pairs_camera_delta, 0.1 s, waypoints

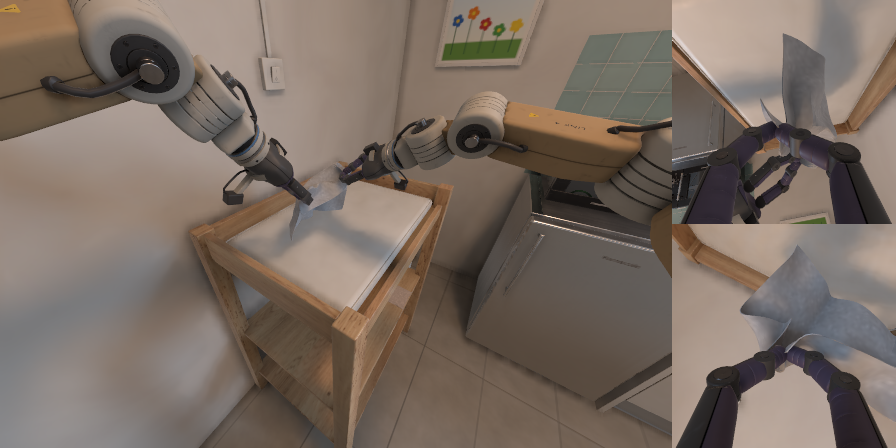R 26 -132 572, -58 2 82, -51 77 -38, 0, tips 0 -5 145, 0 8 147. L -72 -57 459, 33 34 88, -74 -48 47, 0, tips 0 0 142, 0 -11 148. Head -10 33. Camera 1305, 0 -84 -55

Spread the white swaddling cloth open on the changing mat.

R: position x=-31 y=-17 z=+20 rotation rx=+6.5 ry=-1.4 rz=+0.3 thumb thumb_x=+0 thumb_y=+29 thumb_z=-20 index index_x=+0 index_y=-41 index_z=-32 | L: position x=-34 y=-20 z=+20 rotation rx=+0.7 ry=+0.3 rz=+0.9 grip=+1 thumb thumb_x=+0 thumb_y=-22 thumb_z=-14 index index_x=+0 index_y=+45 index_z=-34 | head pan=+0.4 tilt=+0.6
